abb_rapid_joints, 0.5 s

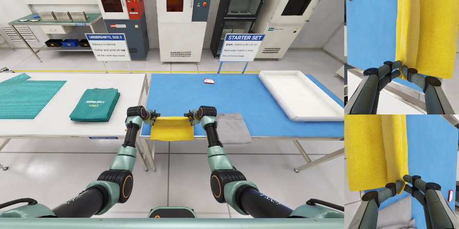R joints 23 -9 73 4 -65 -3, 662 -122 104, 51 21 -83, 85 0 52, 0, tips 0 -7 143, 12 11 146, -12 10 146. L joints 23 -8 73 6 -65 -4, 661 120 105, 51 -24 -82, -85 0 -53, 0, tips 0 7 143, 12 -7 145, -12 -10 146. Torso joints 824. Base. Head 0 50. Camera 131 0 781, 64 0 -77, 0 -100 0
T_ROB_R: MoveAbsJ [23.2,-8.8,73.2,3.6,-64.8,-2.9], vmax, fine, tool0;
T_ROB_R: g_MoveTo 0.3;
T_ROB_R: Set_thumb [0.0,-6.9,142.6];
T_ROB_R: Set_index [11.5,11.2,146.4];
T_ROB_R: Set_middle [-11.5,9.7,145.7];
T_ROB_L: MoveAbsJ [23.0,-8.2,73.4,6.1,-64.7,-4.0], vmax, fine, tool0;
T_ROB_L: g_MoveTo 0.0;
T_ROB_L: Set_thumb [0.0,7.1,143.1];
T_ROB_L: Set_index [11.5,-7.5,144.7];
T_ROB_L: Set_middle [-11.5,-9.7,145.7];
Set_torso [824.3];
Set_base [0.0,0.0,0.0];
Set_head [0.1,50.1];

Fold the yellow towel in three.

T_ROB_R: MoveAbsJ [19.0,-8.3,75.9,6.1,-61.0,-5.4], vmax, fine, tool0;
T_ROB_R: g_MoveTo 0.1;
T_ROB_R: Set_thumb [0.0,8.4,134.7];
T_ROB_R: Set_index [11.5,-5.2,138.3];
T_ROB_R: Set_middle [-11.5,-5.4,138.5];
T_ROB_L: MoveAbsJ [18.8,-7.8,75.9,8.6,-60.7,-6.5], vmax, fine, tool0;
T_ROB_L: Set_thumb [0.0,-8.8,134.3];
T_ROB_L: Set_index [11.5,5.0,138.7];
T_ROB_L: Set_middle [-11.5,5.4,138.5];
Set_base [0.2,0.0,0.0];
